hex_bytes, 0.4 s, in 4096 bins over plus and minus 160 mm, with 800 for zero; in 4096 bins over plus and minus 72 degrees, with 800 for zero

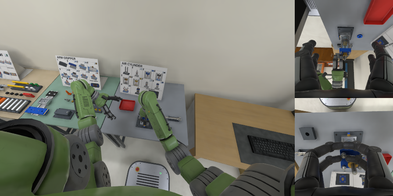R -1 695 317, -1 100 0, -99 -1 14, 0, tips 18 -6 129, 18 4 129, -18 11 130, -18 -13 130. L -216 646 379, 64 76 -10, 15 0 99, 126, tips 18 74 147, 18 -74 147, -18 -74 147, -18 74 147. Base. Camera 847, 0 81 59, 100 0 0

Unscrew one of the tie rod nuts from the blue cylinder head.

7DD7948038078004A7FFF8008177EA8007EC7E08007E67E98008147E9800800800800800800000800800800800800800800800800800800800800800800
